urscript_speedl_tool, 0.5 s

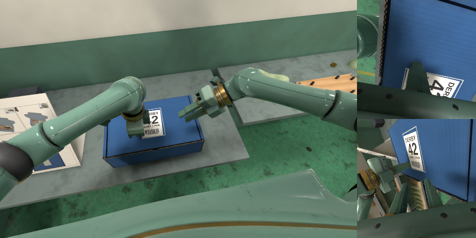R 23 453 302, -81 56 -16, 55 83 12, 32. L -143 523 276, -7 100 -2, -20 0 98, 0. Base. Head -12 57. Camera 650, 0 84 54, 100 0 0

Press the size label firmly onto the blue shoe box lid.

speedl(in_tool([0.000, 0.000, 0.000, 0.00, 0.00, 0.00]), a=5) # right
rq_move(181) # right
speedl(in_tool([-0.006, 0.002, 0.000, 0.00, 0.00, 0.00]), a=5) # left
rq_move(252) # left
set_base([0.000, 0.000, 0.000])
set_head([0.00, 0.00])
